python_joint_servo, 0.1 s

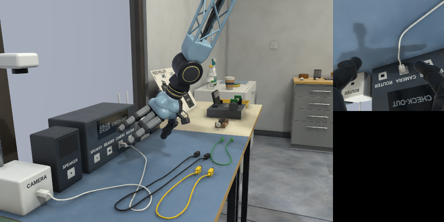R joints 16 42 -7 110 -45 -3 -23, 761 -291 83, 45 -22 -87, 63 76 14, 98, tips 0 -62 176, 30 125 157, 0 59 178, -30 124 157. Torso joints 505. Camera 603 678 382, 11 -97 -21, -99 -11 -1
arm.servo_j([0.288, 0.731, -0.118, 1.923, -0.783, -0.046, -0.407])
arm.gripper.move(0.098)
arm.move_thumb(0.000, -0.062, 0.176)
arm.move_index(0.030, 0.125, 0.157)
arm.move_middle(0.000, 0.059, 0.178)
arm.move_ring(-0.030, 0.124, 0.157)
torso.move(0.505)

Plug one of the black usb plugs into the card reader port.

arm.servo_j([0.164, 0.726, -0.244, 1.950, -0.666, -0.028, -0.314])
arm.gripper.move(0.102)
arm.move_thumb(0.000, -0.064, 0.176)
arm.move_middle(0.000, 0.061, 0.178)
arm.move_ring(-0.030, 0.125, 0.157)
